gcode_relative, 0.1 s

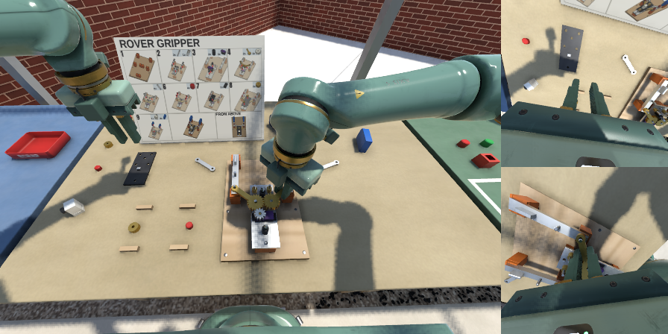R 396 -79 75, 0 0 -100, -76 -64 0, 11. L 500 271 151, 0 0 -100, 1 -100 0, 21. Base. Camera 182 -2 432, 62 -1 -78, -2 -100 0

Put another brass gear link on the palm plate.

T1 G91 G1 X0.0 Y0.0 Z-0.4 A0.0 B0.0 C0.0 S0.1
